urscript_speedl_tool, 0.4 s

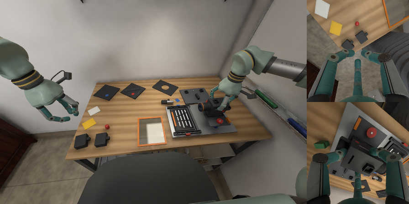R 348 425 402, 0 100 0, -99 0 -10, 61, tips 0 -37 146, 34 19 146, -34 19 146. L -321 342 266, 18 98 2, 98 -18 10, 20, tips 0 18 147, 16 -9 147, -15 -9 147. Base. Head -6 46. Camera 1340, 0 72 69, 100 0 0

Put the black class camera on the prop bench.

speedl(in_tool([-0.001, 0.027, -0.021, -0.02, 0.00, -0.07]), a=5) # right
rq_move(172) # right
set_thumb([0.000, -0.003, 0.003]) # right
set_index([-0.002, 0.000, -0.001]) # right
set_middle([0.005, 0.005, 0.001]) # right
speedl(in_tool([0.000, 0.000, 0.000, 0.00, 0.00, 0.00]), a=5) # left
rq_move(220) # left
set_thumb([0.000, 0.000, 0.000]) # left
set_index([0.000, 0.000, 0.000]) # left
set_middle([0.000, 0.000, 0.000]) # left
set_base([0.000, 0.000, 0.000])
set_head([0.00, 0.00])
